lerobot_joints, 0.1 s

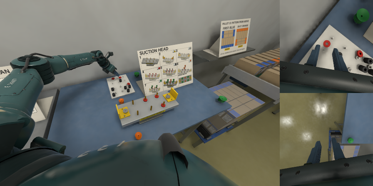R joints 120 73 -92 100 -76 115 -110, 391 -401 1162, 0 0 -100, 64 77 0, 29. L joints 85 45 -102 54 -71 48 -25, 663 364 909, 44 -23 -87, -46 -89 0, 34. Torso joints 410. Base. Head 15 46. Camera 107 21 1339, 67 18 -72, 26 -97 0
{"right_j1.pos": 120.1, "right_j2.pos": 72.7, "right_j3.pos": -92.0, "right_j4.pos": 99.6, "right_j5.pos": -75.7, "right_j6.pos": 114.7, "right_j7.pos": -110.4, "right_grip.pos": 26, "left_j1.pos": 85.1, "left_j2.pos": 45.5, "left_j3.pos": -101.6, "left_j4.pos": 54.5, "left_j5.pos": -71.2, "left_j6.pos": 47.9, "left_j7.pos": -24.9, "left_grip.pos": 31, "t1.pos": 410.1, "forward.pos": 0.0, "left.pos": 0.0, "turn_left.pos": 0.0, "pan.pos": 15.0, "tilt.pos": 46.0}

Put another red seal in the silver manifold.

{"right_j1.pos": 120.1, "right_j2.pos": 72.7, "right_j3.pos": -92.0, "right_j4.pos": 99.6, "right_j5.pos": -75.7, "right_j6.pos": 114.7, "right_j7.pos": -110.4, "right_grip.pos": 26, "left_j1.pos": 85.1, "left_j2.pos": 45.4, "left_j3.pos": -101.7, "left_j4.pos": 54.6, "left_j5.pos": -71.4, "left_j6.pos": 47.7, "left_j7.pos": -24.6, "left_grip.pos": 31, "t1.pos": 410.1, "forward.pos": 0.0, "left.pos": 0.0, "turn_left.pos": 0.0, "pan.pos": 15.0, "tilt.pos": 46.0}
